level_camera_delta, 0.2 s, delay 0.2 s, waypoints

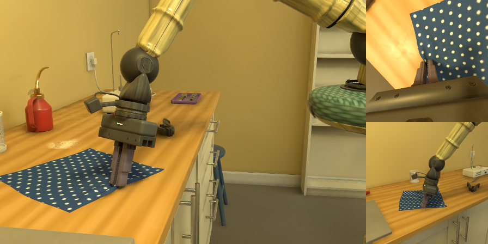R -126 278 681, -18 95 -25, -80 0 60, 6. Camera 293, 0 23 97, 100 0 0

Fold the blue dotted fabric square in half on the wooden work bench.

R500502500500501500495
